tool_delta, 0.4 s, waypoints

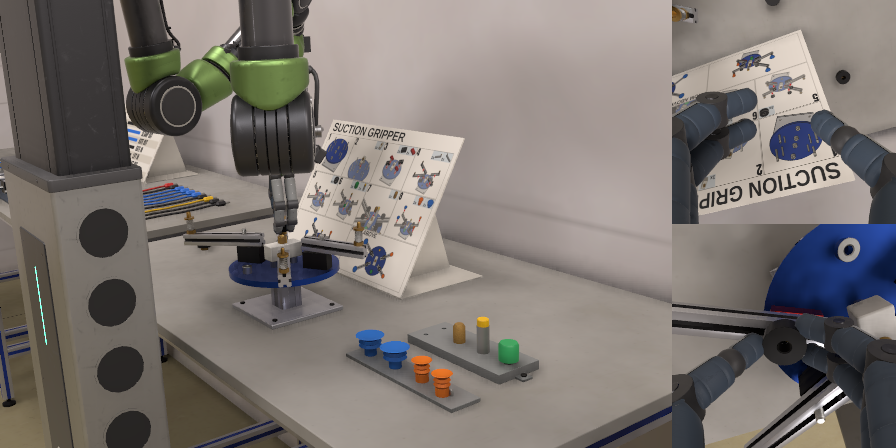R -114 354 1423, 0 100 -1, 27 0 -96, 22, tips 0 -21 145, 12 16 147, -12 19 147. L -97 176 1689, -1 100 0, -16 0 99, 36, tips 0 27 145, 12 -26 147, -12 -26 147. Base. Camera 490, -1 25 97, 100 5 0

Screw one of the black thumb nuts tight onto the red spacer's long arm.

R511517452500500503517t500493500i500511499m500507500 L461458589499499538501t500500500i500500500m500500500 B500500500
